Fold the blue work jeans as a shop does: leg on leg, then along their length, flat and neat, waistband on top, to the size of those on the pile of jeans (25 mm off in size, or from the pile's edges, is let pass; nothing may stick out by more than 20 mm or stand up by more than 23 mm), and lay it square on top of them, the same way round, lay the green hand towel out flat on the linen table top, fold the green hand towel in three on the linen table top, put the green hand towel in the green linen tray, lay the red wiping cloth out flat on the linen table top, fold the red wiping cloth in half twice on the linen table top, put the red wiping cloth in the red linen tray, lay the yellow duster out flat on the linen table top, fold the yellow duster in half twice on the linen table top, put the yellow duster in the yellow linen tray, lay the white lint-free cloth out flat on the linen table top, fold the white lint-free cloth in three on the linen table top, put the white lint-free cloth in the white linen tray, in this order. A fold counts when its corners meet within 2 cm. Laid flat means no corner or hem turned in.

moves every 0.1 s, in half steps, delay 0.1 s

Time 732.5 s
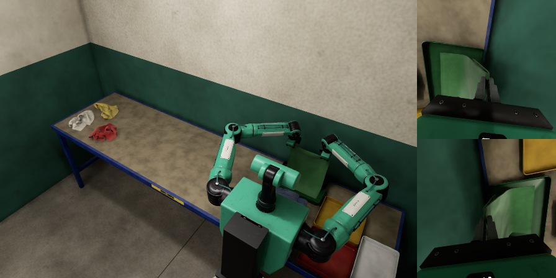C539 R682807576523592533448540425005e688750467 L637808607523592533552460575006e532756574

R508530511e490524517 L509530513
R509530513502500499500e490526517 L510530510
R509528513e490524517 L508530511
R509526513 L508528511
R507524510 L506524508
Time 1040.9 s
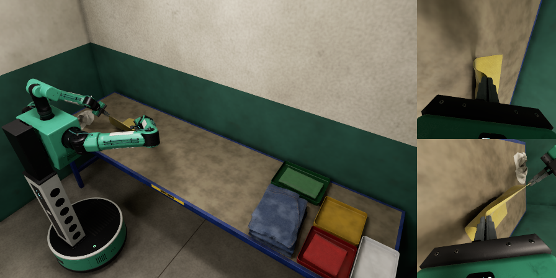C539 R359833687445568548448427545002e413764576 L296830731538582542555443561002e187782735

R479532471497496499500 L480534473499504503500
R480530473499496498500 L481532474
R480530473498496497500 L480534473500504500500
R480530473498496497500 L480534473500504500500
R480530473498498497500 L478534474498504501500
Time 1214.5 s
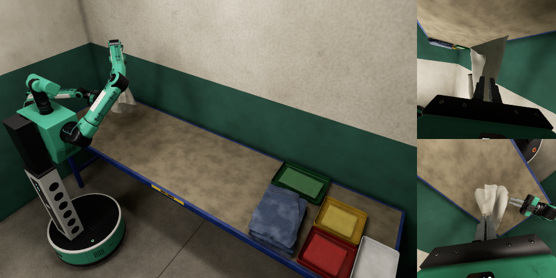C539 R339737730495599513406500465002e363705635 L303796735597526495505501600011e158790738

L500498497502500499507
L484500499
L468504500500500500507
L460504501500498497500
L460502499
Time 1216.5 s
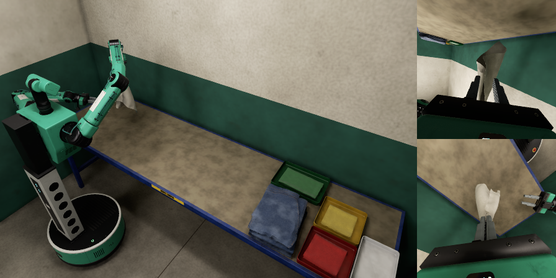C539 R338736730495599513406500465002e363705635 L285796731598521506494500600030e138785725

hold
hold
hold
hold
hold
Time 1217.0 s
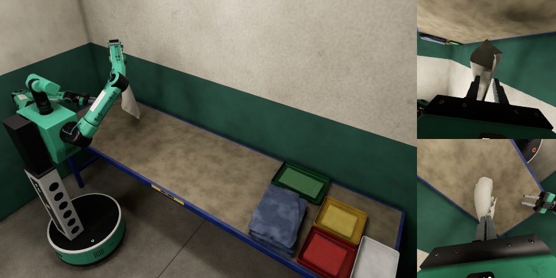C539 R339736730495599513406500465002e363705635 L285796731598521506494500600030e138785725

hold
hold
hold
hold
hold
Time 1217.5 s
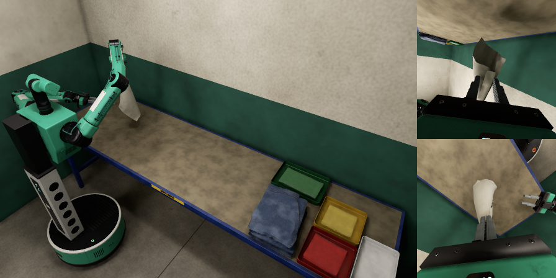C539 R339736730495599513406500465002e363705635 L285796731598521506494500600030e138785725

hold
hold
hold
hold
hold
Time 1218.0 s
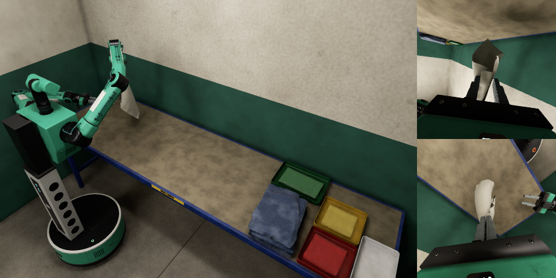C539 R339736730495599513406500465002e363705635 L285796731598521506494500600030e138785725

hold
hold
hold
hold
hold
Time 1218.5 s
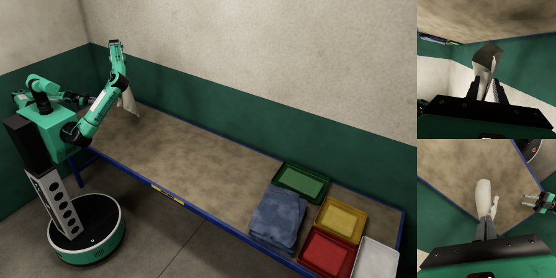C539 R339736730495599513406500465002e363705635 L285796731598521506494500600030e138785725

hold
hold
hold
hold
hold
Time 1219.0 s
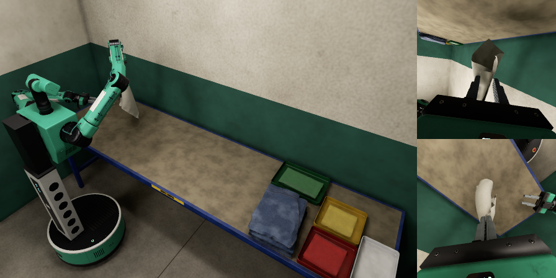C539 R339736730495599513406500465002e363705635 L285796731598521506494500600030e138785725

hold
hold
hold
hold
hold
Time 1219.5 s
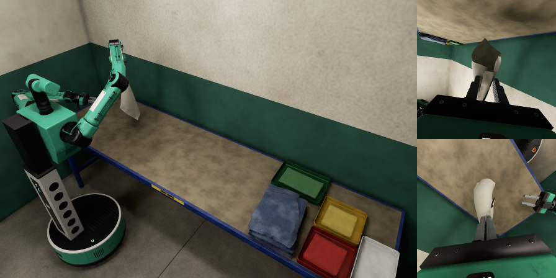C539 R339736730495599513406500465002e363705635 L285796731598521506494500600030e138785725

hold
hold
hold
hold
hold
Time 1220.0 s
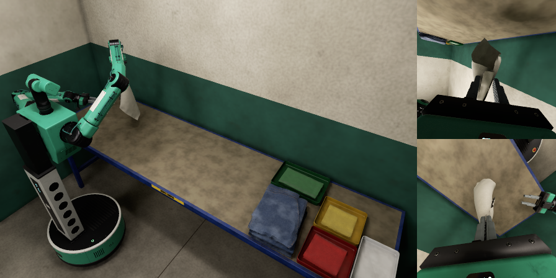C539 R339736730495599513406500465002e363705635 L285796731598521506494500600030e138785725

hold
hold
hold
hold
hold
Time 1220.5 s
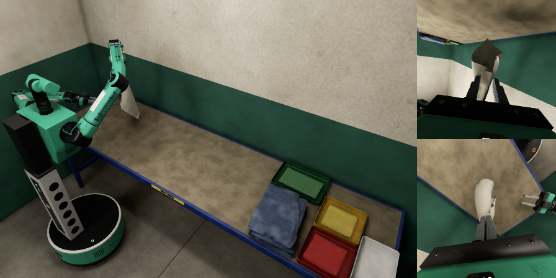C539 R339736730495599513406500465002e363705635 L285796731598521506494500600030e138785725

hold
hold
hold
hold
hold
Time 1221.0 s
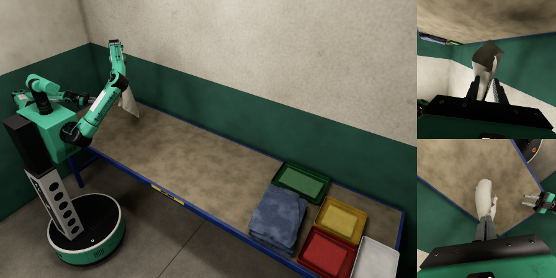C539 R339736730495599513406500465002e363705635 L285796731598521506494500600030e138785725

hold
hold
R501498494500506500500 L505498497
R501498492500512500500 L511496495500498500500
R501498492500518500500 L515496494500496500500
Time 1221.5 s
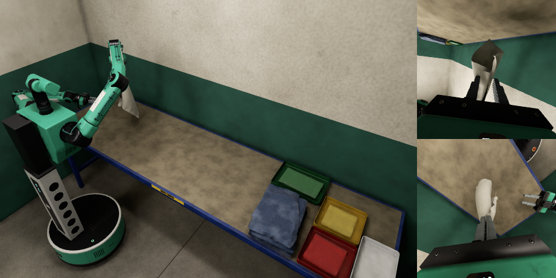C539 R339736730496599513405500468002e363705635 L285796731598521506494500600030e138785725

R501498492500520500500 L517496493500494500500
R501498492500522500500 L520494493
R503498491500522500500 L520494493500496500500
R503498491500522500500 L518494495500494500500
R503498491502522499500e494490495 L518494495500494500500
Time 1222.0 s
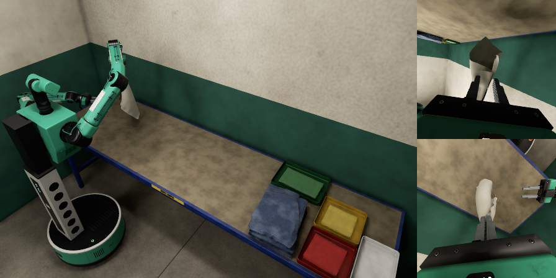C539 R339737729498599513401500486002e363704633 L290795730597521510490501599030e144793727

R500498490502522499500e493490493 L518494495500494500500
R500498490501522502500e495494496 L517494493
R500498490501522502500 L519494492500496500500
R503498491500522500500 L520494493500494500500
R503498491500522500500 L520494493500494500500
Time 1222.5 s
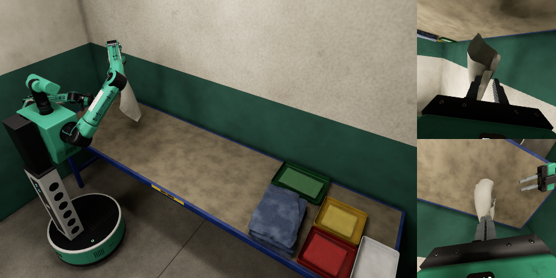C539 R339736727501599514400500507002e362701631 L295794729597521514485501599030e151801730

R501498492500522500500 L520492493502494499500
R501498492500522500500 L518492495
R502500489500522500500 L518494495500496500503
R502498489500522500500 L518496495500494500500
R503498491500522500500e492490499 L520494493500494500496
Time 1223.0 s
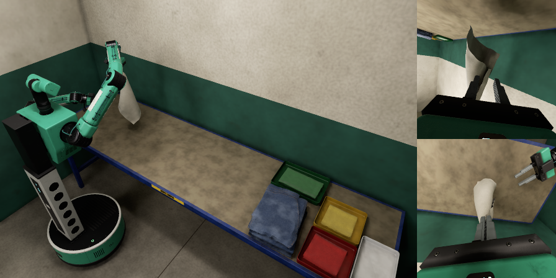C539 R340737725504599513404500528002e361699629 L300793729596520519480501598033e159808731

R501498492500522500500e489490498 L520494493500494500500
R501498492500522500500 L518494495
R501498492500522500500 L517494493501496502500
R503498491500522500500 L518494495501494502500e533510509
R502498489500522500500 L520494493500494500500
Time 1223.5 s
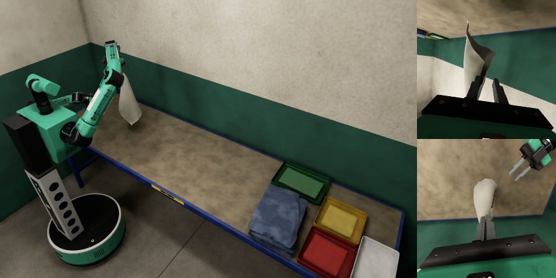C539 R340737724507599512412500547002e359697628 L305792728595521524476500597029e167813733

R502498489502522499500 L520494493
R502498489502522499500 L519494492500496500500
R502498489500522500500 L518494495500494500503
R503498491501522502500 L518494495500494500500
R503498491501522502500e490494500 L518494495500496500496
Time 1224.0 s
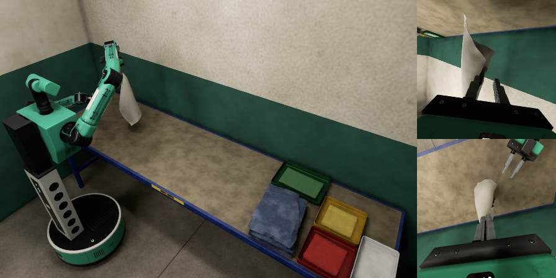C539 R341737722509599511423500564002e358695626 L310791727594521528471501596032e176817734

R503498491500522500500 L520494493500496500500
R500498490500522500500 L517494493500494500500
R500496493500518500500 L514494495
R500498493500512500500 L509496496
L505496497500498500500
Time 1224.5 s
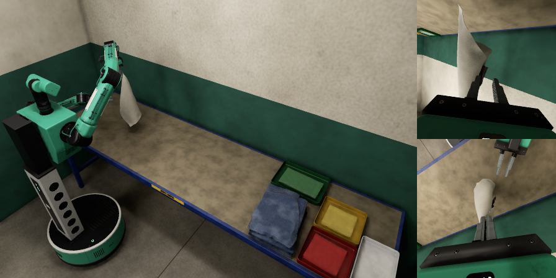C539 R341736721511599509436500577002e356693625 L315790726593521532468501595028e185820735

hold
hold
hold
R500498497
hold
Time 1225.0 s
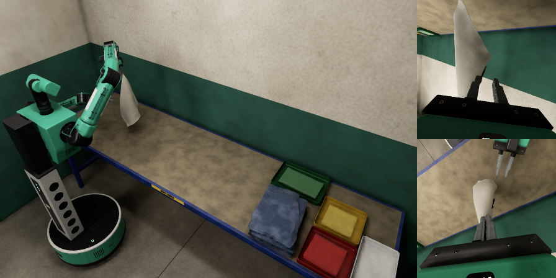C539 R341737721511599509437500578002e356693625 L315790726592521532467501594028e186820735

hold
hold
hold
hold
hold
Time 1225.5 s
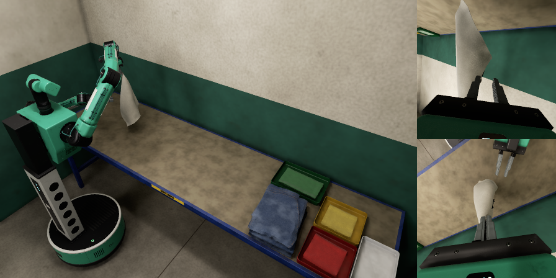C539 R341737721511599509437500578002e356693625 L315790726592521532467501594028e186820735

hold
hold
hold
hold
hold
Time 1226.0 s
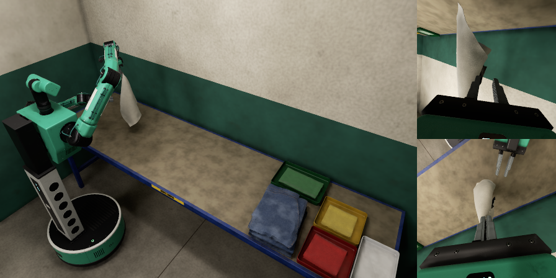C539 R341737721511599509437500578002e356693625 L315790726592521532467501594028e186820735

hold
hold
hold
hold
hold
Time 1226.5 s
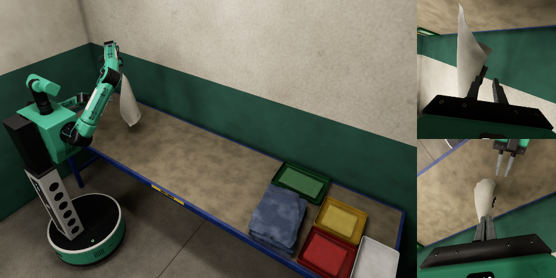C539 R341737721511599509437500578002e356693625 L315790726592521532467501594028e186820735

hold
hold
hold
hold
hold
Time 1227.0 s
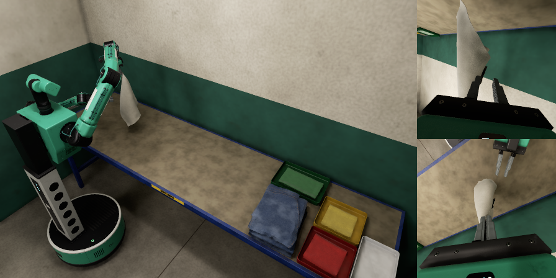C539 R341737721511599509437500578002e356693625 L315790726592521532467501594028e186820735

hold
hold
hold
hold
hold
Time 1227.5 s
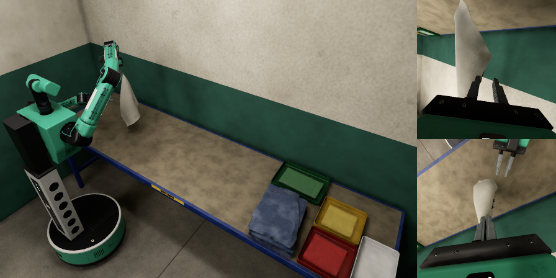C539 R341737721511599509437500578002e356693625 L315790726592521532467501594028e186820735

hold
hold
hold
hold
hold
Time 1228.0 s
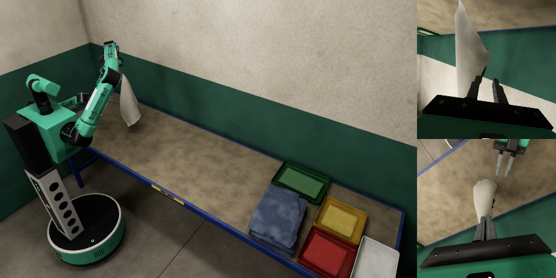C539 R341737721511599509437500578002e356693625 L315790726592521532467501594028e186820735

hold
hold
hold
hold
hold
